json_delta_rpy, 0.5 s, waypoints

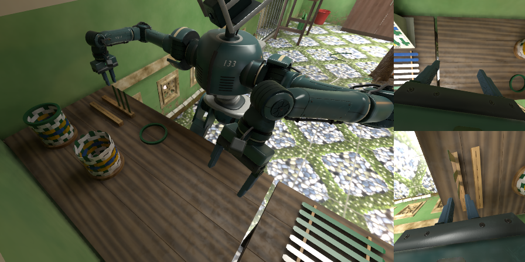R 292 -504 187, 1 0 -100, 100 1 1, 26. L 487 269 324, 38 -10 -92, -25 -97 0, 90. Base. Camera 718 337 732, -56 -39 -74, -59 81 2

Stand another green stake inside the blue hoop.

{"right": {"position": {"x": 3.0, "y": 0.7, "z": -18.6}, "rotation": {"roll": -0.1, "pitch": 0.3, "yaw": 0.0}, "grip": 0.20}, "left": {"position": {"x": 0.1, "y": 0.1, "z": -0.1}}, "base": {"forward": -0.1, "left": 0.0, "turn_left": 0.0}}
